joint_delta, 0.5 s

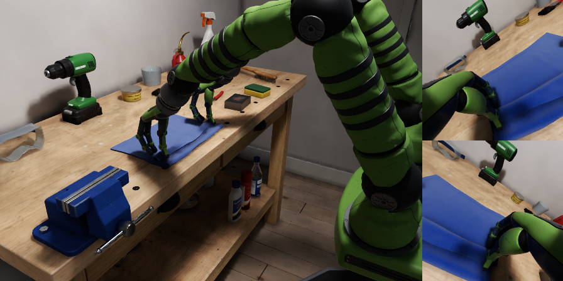R joints -41 38 -17 96 -45 32 59, 656 17 911, -4 0 -100, 100 1 -4, 31, tips 15 18 147, 23 63 144, 6 64 143. L joints -4 19 -5 107 -42 22 28, 651 285 911, -4 1 -100, -100 0 4, 31, tips 15 -18 147, 23 -64 144, 6 -64 143. Torso joints 346. Camera 49 1023 1414, 45 -77 -45, -86 -51 1

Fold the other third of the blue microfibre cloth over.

R546539526423525513446501t500500500i500500500m500500500 L520552521422531519469499t500500500i500500500m500500500
